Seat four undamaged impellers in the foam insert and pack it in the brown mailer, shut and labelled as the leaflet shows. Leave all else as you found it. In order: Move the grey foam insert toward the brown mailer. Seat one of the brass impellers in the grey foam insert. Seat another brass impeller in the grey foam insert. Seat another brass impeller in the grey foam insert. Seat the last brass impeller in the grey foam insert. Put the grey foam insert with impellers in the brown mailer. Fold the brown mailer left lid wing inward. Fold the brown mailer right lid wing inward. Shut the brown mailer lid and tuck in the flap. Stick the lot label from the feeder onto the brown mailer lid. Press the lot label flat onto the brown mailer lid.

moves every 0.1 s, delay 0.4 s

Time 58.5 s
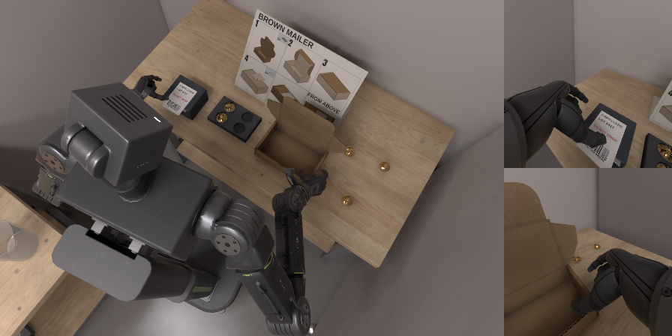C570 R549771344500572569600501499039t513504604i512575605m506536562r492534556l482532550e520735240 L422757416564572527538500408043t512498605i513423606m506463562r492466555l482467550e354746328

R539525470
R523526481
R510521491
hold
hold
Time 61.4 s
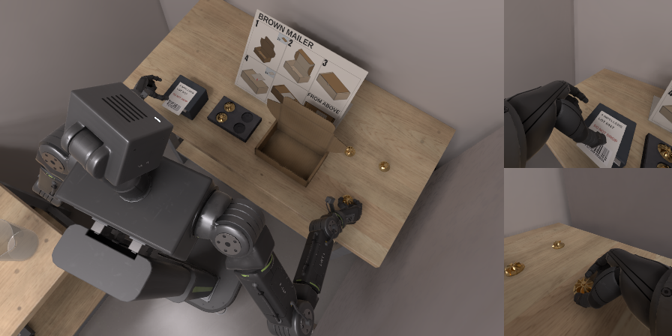C570 R580793327510572569599500486020t513516604i512560605m506536562r492534556l482532550e521733239 L422757416564572527538500408043t512498605i513423606m506463562r492466555l482467550e354746328

Rt501511498i502488497m500500497r500500497l500500498
Rt501512497
Rt501513497i502488497m500500497r500500497l501500498
Rm500500497l501500498
Rr500500498
Rm500500497r500500498l500500498
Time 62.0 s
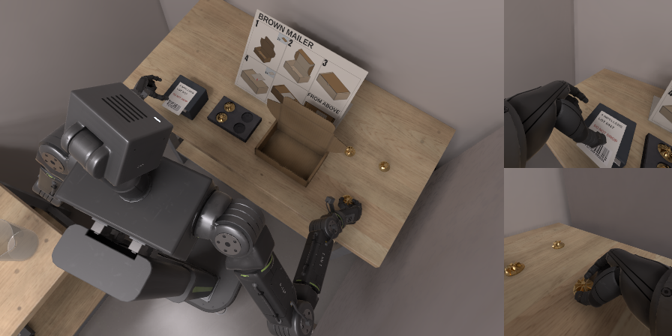C570 R580793327510572569599500486016t513518605i513556605m506536560r492534554l482533549e521733239 L422757416564572527538500408043t512498605i513423606m506463562r492466555l482467550e354746328

hold
Rm500500498r500500498l500500498
hold
R499499500m500501499r500501498l500501499
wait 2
R499490499
R498479500m500501499r499501499l500501499
R495466503
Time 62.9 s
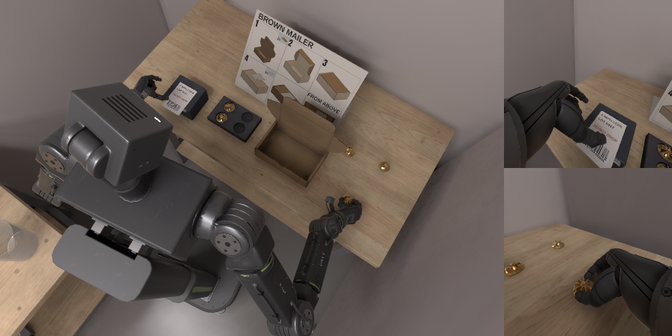C570 R580793327510572569599500486015t513519604i513556605m506537554r492534549l482533544e521733239 L422757416564572527538500408043t512498605i513423606m506463562r492466555l482467550e354746328

R489457508500499500500e515479489
R476456520500496500500e515483494
R464459531500494500500e513492502
R453465540500492500500e510503510
R447469544500491500500e508511517
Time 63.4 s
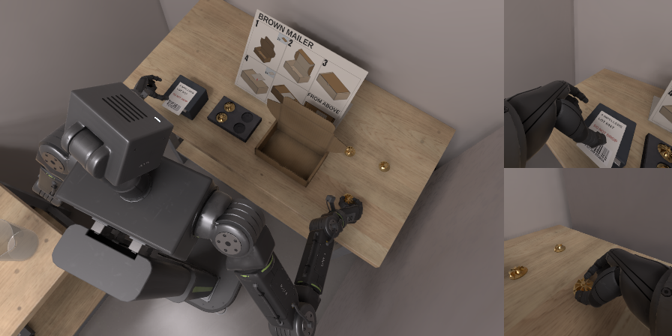C570 R580788327510572569599500485016t513519604i513556605m506538553r491535547l482535543e523731237 L422757416564572527538500408043t512498605i513423606m506463562r492466555l482467550e354746328

R444473546500491500500e506517523
R443476546500490500500e504522528
R442480546501490500500e500527533
R441483547501490500500e496530538
R440487548501490500500e491533543
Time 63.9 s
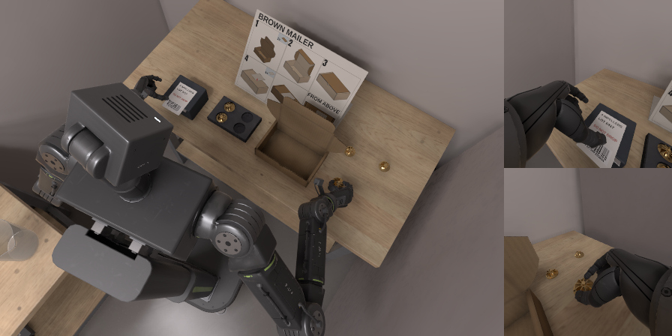C570 R566773339505572569600500492016t513519604i513556605m506538553r491535547l482535543e527728238 L422757416564572527538500408043t512498605i513423606m506463562r492466555l482467550e354746328

R440490548500489500500e486533547
R440495549500489500500e482533549
R440498549500489501500e478531551
R441502550501489501500e475528552
R442506551501489500500e474524552
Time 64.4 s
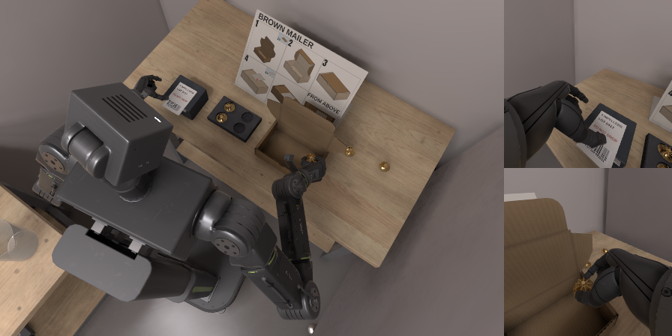C570 R544765358497572569600500504016t513519604i513556605m506538553r491535547l482535543e527739251 L422757416564572527538500408043t512498605i513423606m506463562r492466555l482467550e354746328

R443511552501490500500e473519552
R444514553500490500500e473515551
R446518553500490500500e473511550
R449522553500490500500e474508548
R455526548501491501500
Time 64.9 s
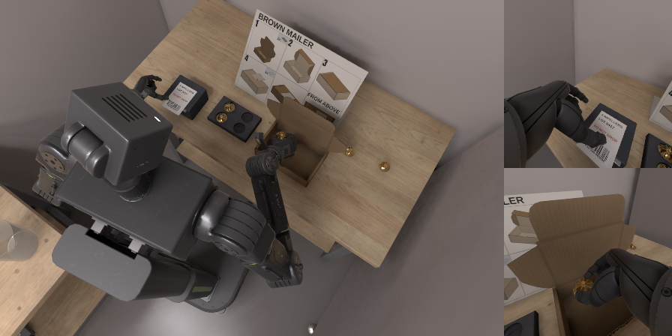C570 R521765377487572568598500518016t513519604i513556605m506538553r491535547l482535543e518751271 L422757416564572527538500408043t512498605i513423606m506463562r492466555l482467550e354746328

R463529541501492501500
R475529527t502512498r500501499e492499524
R486526514e504497515
R495518504500498500500e509497508
R499510500e507498503
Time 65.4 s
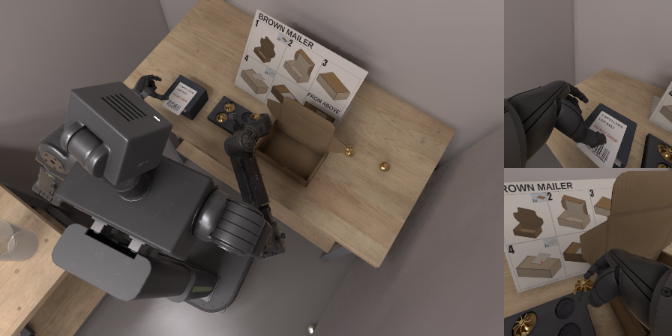C570 R500773398479572566595500530016t513519604i513556605m506538553r491535547l482535543e508756290 L422757416564572527538500408043t512498605i513423606m506463562r492466555l482467550e354746328

hold
hold
hold
hold
hold
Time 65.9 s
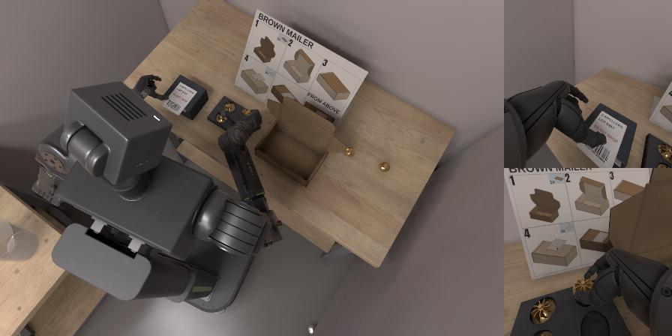C570 R494782405476572565594500535016t514519605i513556605m506538553r491536547l482535543e507756297 L422757416564572527538500408043t512498605i513423606m506463562r492466555l482467550e354746328

hold
R501499498
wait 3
R501503498
R501506498
R501510498
R501512498
R501512498
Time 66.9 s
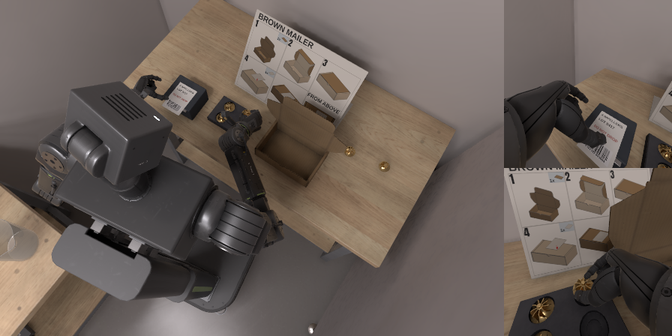C570 R494782405476572565594500535016t514519605i513556605m506538553r491536547l482535543e507755297 L422757416564572527538500408043t512498605i513423606m506463562r492466555l482467550e354746328

R501511498
R501509499
R500507499
hold
hold
